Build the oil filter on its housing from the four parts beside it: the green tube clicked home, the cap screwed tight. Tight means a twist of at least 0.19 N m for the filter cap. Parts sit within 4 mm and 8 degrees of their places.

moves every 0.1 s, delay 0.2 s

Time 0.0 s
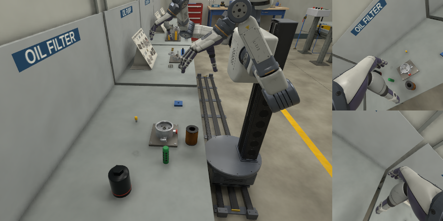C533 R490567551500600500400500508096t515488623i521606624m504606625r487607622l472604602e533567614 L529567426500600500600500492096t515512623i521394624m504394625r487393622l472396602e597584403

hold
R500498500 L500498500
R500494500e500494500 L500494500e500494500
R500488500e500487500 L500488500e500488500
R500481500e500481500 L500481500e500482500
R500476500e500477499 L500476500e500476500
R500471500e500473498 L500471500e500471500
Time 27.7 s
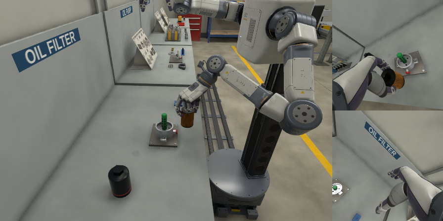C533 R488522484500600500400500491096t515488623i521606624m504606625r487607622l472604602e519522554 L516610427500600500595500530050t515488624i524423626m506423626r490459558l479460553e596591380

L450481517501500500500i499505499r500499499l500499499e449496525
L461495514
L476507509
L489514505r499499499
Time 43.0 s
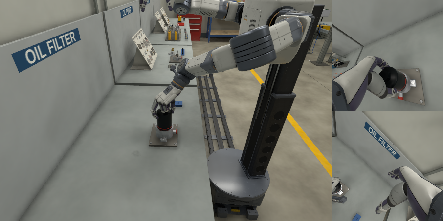C533 R488522484500600500400500491096t515488623i521606624m504606625r487607622l472604602e519522554 L495623435500600501597500524064t515493624i523415626m506415625r490457556l478458551e559534376

L499501500501541500500
L499500500501525500500
L500500500500514500500
L500501501500511500500
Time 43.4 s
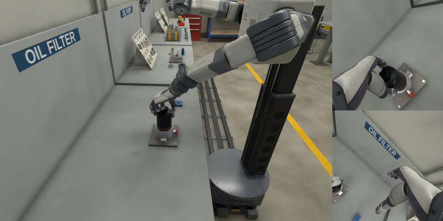C533 R488522484500600500400500491096t515488623i521606624m504606625r487607622l472604602e519522554 L495623435501600501591500459064t515493624i524415626m506415625r490457556l478458551e561525375

L500501500500511499500
L500501500500511499500e489482514
L499500500500511499500e494493507
L500500500500511500500e501504498
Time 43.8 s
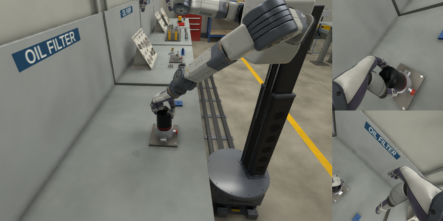C533 R488522484500600500400500491096t515488623i521606624m504606625r487607622l472604602e519522554 L495623435501600501583500445064t515493624i524415626m506415625r490457556l478458551e558518379

L500501501500511500500
L500501501500511500500
L500501501499516500500
L500501501499523500500e516547482
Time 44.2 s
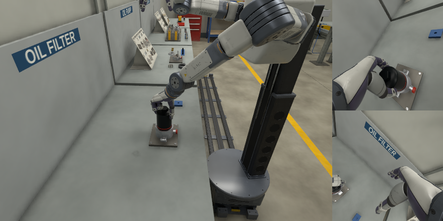C533 R488522484500600500400500491096t515488623i521606624m504606625r487607622l472604602e519522554 L495623435501600501575500434064t516493624i524415626m506415625r490457556l478458551e559523377

L500501500500528500500
L500501500501530500500
L500501500500536500500
L500501500499546500500
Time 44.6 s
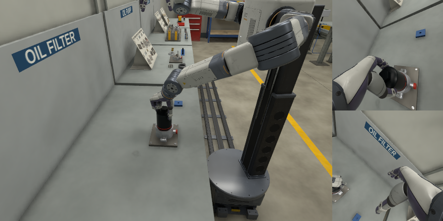C533 R488522484500600500400500491096t515488623i521606624m504606625r487607622l472604602e519522554 L495623435501600500551500414064t516494624i524415626m506415625r490457556l478458551e564538372

L500501500500554500500e470517527
L500501500500558500500
L500501500500560500500
L500501501499560500500e463506545
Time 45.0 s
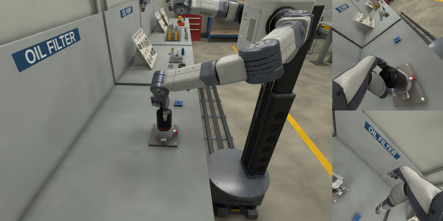C533 R488522484500600500400500491096t515488623i521606624m504606625r487607622l472604602e519522554 L495623435501600500492500400064t516493624i524415626m506415625r490457556l478458551e555545381

L500501500499560500500
L500501500498560500500e470497546
L500501500498560500500
L500501500498560500500t499481499i499508499
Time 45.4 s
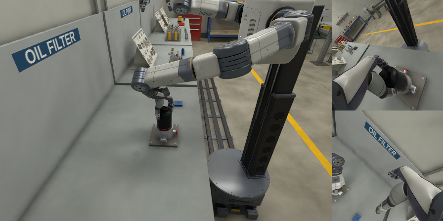C533 R488522484500600500400500491096t515488623i521606624m504606625r487607622l472604602e519522554 L495623435500600500423500437064t516493624i524415626m506415625r490457556l478458551e542547397

L500501500499553500500e486493527
L499501500499541501500
L499501500499526501500t499490500i500504500m500504499
L499500500t500501500i500500501m500501500
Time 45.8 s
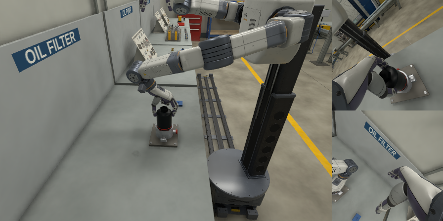C533 R488522484500600500400500491096t515488623i521606624m504606625r487607622l472604602e519522554 L495623435500600500400500499064t516494624i524415625m506415625r490457556l478458551e537546407

L499500500499499500500t500503500i500498500m500498500
L499499500499486500500t500504500i500496500m500496500
L499500500499470501500t499507500i500492500m500491500r500501502l500501501
L499500499500454501500t499505500r500503503l501503503e508506481
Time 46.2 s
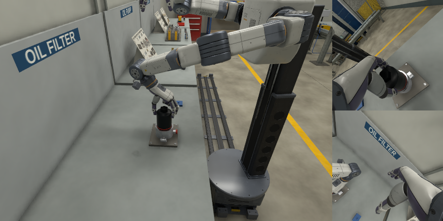C533 R488522484500600500400500491096t515488623i521606624m504606625r487607622l472604602e519522554 L495623435500600500402500518068t517496624i524413626m506413625r490457556l478458551e536545409

L500501498500443500500t499503500i500496500m500495500r500502506l500501504
L500500498501439500500t499500500m500499500r500501504l501502504e522502461
L500500499501438500500i500501500r500500503l501501506
L500499499501437501500r500500502e533497451
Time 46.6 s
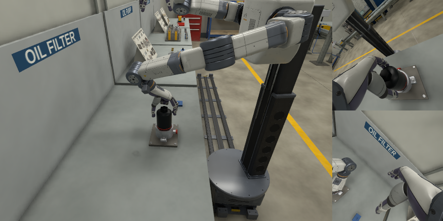C533 R488522484500600500400500491096t515488623i521606624m504606625r487607622l472604602e519522554 L495623435500600499410500457081t516501624i524406626m506406625r490460560l478460554e541547399

L500500499501437501500r500500502
L500499499500438501500r500500502e541490454
L501500500501441501500r500500502
L500499500501445501500r500500502e532483470
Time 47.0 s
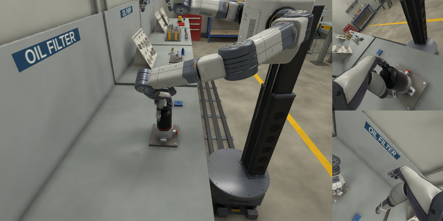C533 R488522484500600500400500491096t515488623i521606624m504606625r487607622l472604602e519522554 L495623435500600499462499407080t515501624i524406626m506406625r490460563l479461559e551547385

L500499500501450501500r500500502
L500499500500460501500
L501500501500471501500e505478495
L500500501500477501500
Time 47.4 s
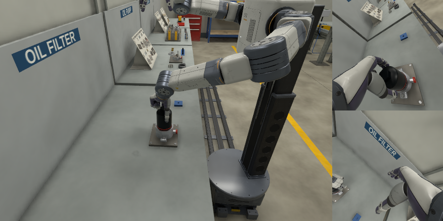C533 R488522484500600500400500491096t515488623i521606624m504606625r487607622l472604602e519522554 L495623435501600499542499409080t515501624i524406626m506406625r490460566l479461559e564539372

L500500500501479500500
L501500500501480500500
L501500500500479500500e498488502
L501500502500477500500e506509495
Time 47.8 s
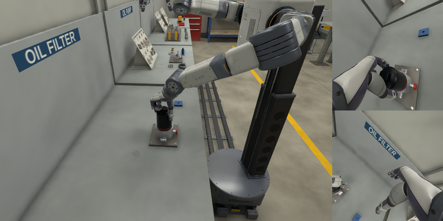C533 R488522484500600500400500491096t515488623i521606624m504606625r487607622l472604602e519522554 L495623435500600500569500427080t515501624i524406626m506406625r490460566l479461559e563530373

Re500500499 L500500501500474500500e514529489
L499500499500472500500e515536490
L498499498500471500500
L499500499500464500500
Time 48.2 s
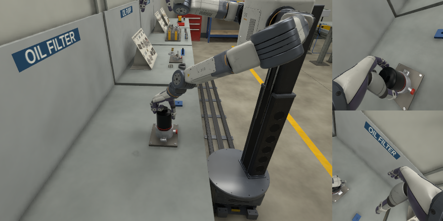C533 R488522484500600500400500491096t515488623i521606624m504606625r487607622l472604602e519522554 L495623435500600500588500452080t515501624i524406626m506406625r490460566l479461559e567537370

L499500501500454500500
L500500501500444501500
L499500501499440501500e470522527
L500500501499439500500
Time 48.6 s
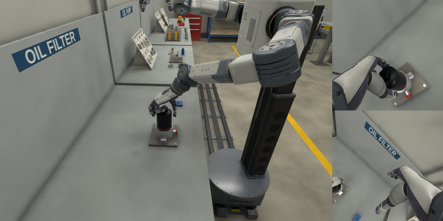C533 R488522484500600500400500491096t515488623i521606624m504606625r487607622l472604602e519522554 L495623435501600501600499503080t515501624i524406626m506406625r490460566l479461559e564547373

L500500501499438499500e463519540
L500500500499438499500t500497501m500501500
L500500501499437499500t500491501i500503500m500504500r500500498l500500499e470518542
L501501501499445499500t500495500i500504500m500505500r499500500l500500501
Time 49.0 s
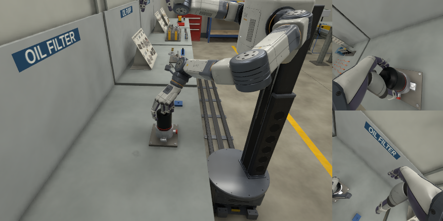C533 R488522484500600500400500491096t515488623i521606624m504606625r487607622l472604602e519522554 L495623435499600501565500576080t515501624i524406626m506406625r490460566l479461559e552555386

L501501502500457499500t500498500m500505500r500500501e482505528
L501501501500474499500t500505500i500511500m500511500r500500501l500500501
L500500500t500499500i500501500m500501500e493494508
L500501500500499499500t500492500i500501500m500503499r500500498l500499498
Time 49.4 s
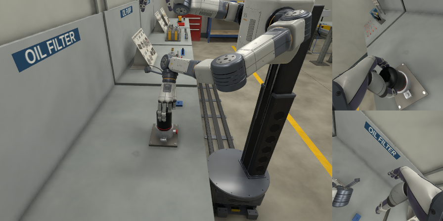C533 R487522484500600500400500491096t515488623i521606624m504606625r487607622l472604602e519522554 L495623435499600500503500600070t515495625i524410626m506411626r490460566l479461560e545558397

Lt501484499i499502500m500504499r500500497l501500497
Lt501483499i499506500m500507499r500500497l501500497
Lr500500497l501499497
Lt500484499i499509500m500511499r500500497l501500497
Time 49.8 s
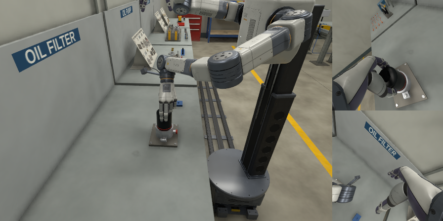C533 R488522484500600500400500491096t515488623i521606624m504606625r487607622l472604602e519522554 L495623435500600500499500600065t515492625i524413626m506413625r490460564l479461558e544557398

L500500500500502500500r500500497l501500498
L500500500500510500500r500500497l500500498
L500500500500521500500r500499497l500500498
L500500500500537500500
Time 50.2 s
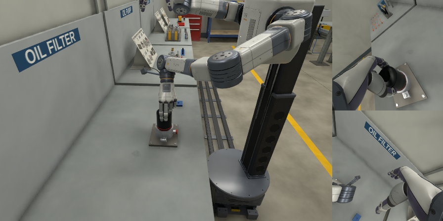C533 R488522484500600500400500491096t515488623i521606624m504606625r487607622l472604602e519522554 L495624435500600500500500600064t515492625i524414626m506413625r490460561l479461555e544557398

L500500499500550500500r500499498l500499498e517482470
L500500499500557500500
L500500499501559500500e529479461
L500501500501559500500t500482499r499499499l500499499
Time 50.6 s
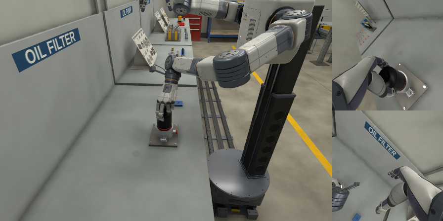C533 R488522484500600500400500491096t515488623i521606624m504606625r487607622l472604602e519522554 L495624435500600500543500590064t515492625i523414626m506414625r490459558l479460553e548554390

L500501500501560500500e534481465
L500500499501559500500
L500500499501558500500r500499499
L500501499501551500500e517481486
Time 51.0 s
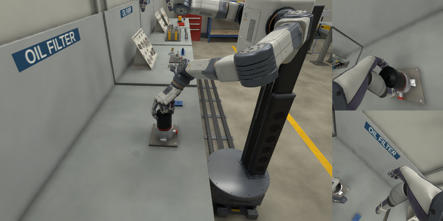C533 R488522484500600500400500491096t515488623i521606624m504606625r487607622l472604602e519522554 L495624435501600499597499523064t515493625i523415626m506414625r490458557l478459551e563544374

L500501500501544500500
Re500499499 L500501500501539500500e492467504
L500500500501532500500
L499500499500526500500e490477508
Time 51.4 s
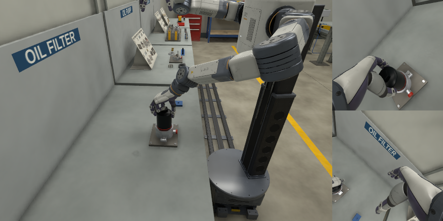C533 R488522484500600500400500491096t515488623i521606624m504606625r487607622l472604602e519522554 L495624435500600499590499457064t515493625i523414626m506414625r490458556l478459551e566535371

L498500499500522500500
L499500500500521500500e504517496
L499500500500521500500
L499500500500525500500e507536496
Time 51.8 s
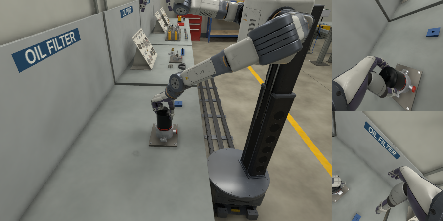C533 R488522484500600500400500491096t515488623i521606624m504606625r487607622l472604602e519522554 L495624435500600500570500429064t515493625i524414626m506414625r490458556l478459551e564532372

L499500500500534500500e503541501
L500500500500541500500
L500501500500549500500
L499500500500555500500t498482499i500507500m500508499
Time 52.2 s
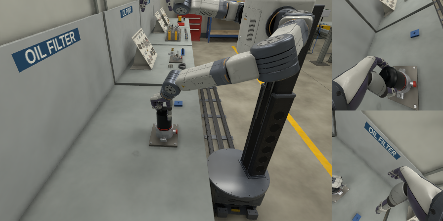C533 R488522484500600500400500491096t515488623i521606624m504606625r487607622l472604602e519522554 L495624435500600499539500408064t516493625i524415626m506415625r490458556l478459551e565546372

L499500500500559499500
L499500501500560499500
L499501501500560499500e461503547
L499501501499560500500
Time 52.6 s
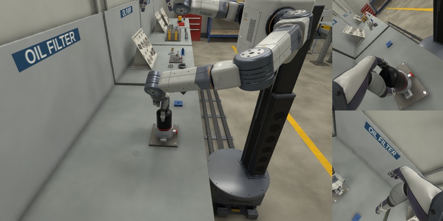C533 R488522484500600500400500491096t515488623i521606624m504606625r487607622l472604602e519522554 L495624435499600500467500406064t516493625i524414626m506414625r490458556l478459551e552552385

L499501501499560500500e467492547
L500501501499560500500
L499501501498552499500
L499501500498539499500t497484499i499506500
